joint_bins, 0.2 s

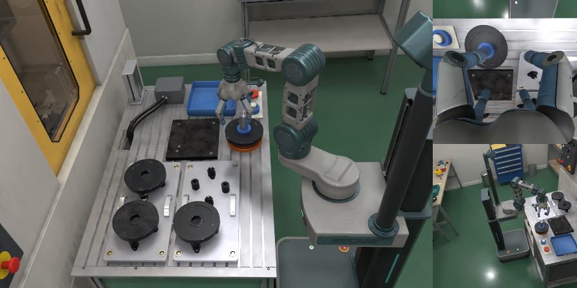R joints 34 5 -11 120 1 70 -85, 406 -264 207, 0 0 -100, 70 72 0, 108, tips 0 -64 158, 63 0 158, 0 63 157, -64 0 158. Torso joints 590. Base. Camera 304 899 1203, 11 -70 -70, -99 -7 -9

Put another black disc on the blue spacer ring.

113 126 119 137 128 127 146 186 128 126 128 130 128 128 128 131 128 126 128 128 128 128 128 128
